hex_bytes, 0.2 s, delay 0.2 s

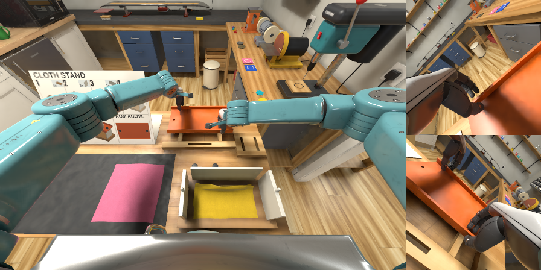R 86 470 387, 0 100 0, -1 0 100, 17, tips 16 32 123, 24 64 125, 6 65 124. L -117 470 541, 0 100 0, 1 0 -100, 23, tips 15 -28 125, 24 -66 125, 7 -66 125. Base. Head 0 53. Camera 517, 0 80 60, 100 0 0

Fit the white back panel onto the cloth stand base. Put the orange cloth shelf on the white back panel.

800800800800800800D4C80083280A8017AB8058007C6808800800800800800800D788027C280080384780080083F800800800800800800
